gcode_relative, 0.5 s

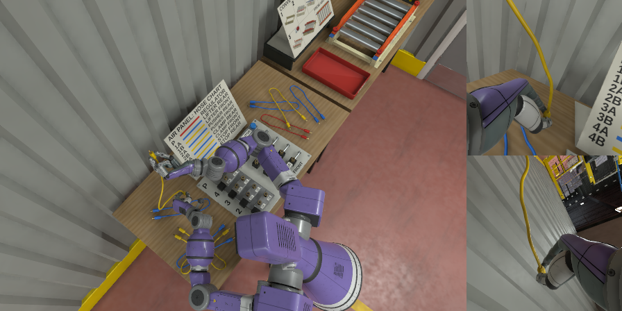R 622 -171 1316, 85 -31 42, 34 94 1, 3, tips 16 34 124, 17 58 125, 6 45 63, -10 43 55. L 588 -186 893, 18 -75 -63, -97 -24 0, 2, tips 15 -34 124, 16 -57 125, 6 -44 63, -10 -42 56. Base. Camera 206 234 2370, 13 -41 -90, -97 -25 -2

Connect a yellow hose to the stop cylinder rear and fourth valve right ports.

T1 G91 G1 X-23.1 Y-3.7 Z-23.1 A7.0 B18.4 C-0.9 S0.0
T1 M100 (thumb) 2.7 9.5 -5.1
T1 M100 (index) 2.8 -10.8 -6.7
T2 G91 G1 X-5.1 Y11.3 Z37.9 A0.7 B-0.4 C-7.3 S0.0
T2 M100 (middle) 0.1 -1.1 -0.5
T2 M100 (ring) 0.0 -1.6 -1.3
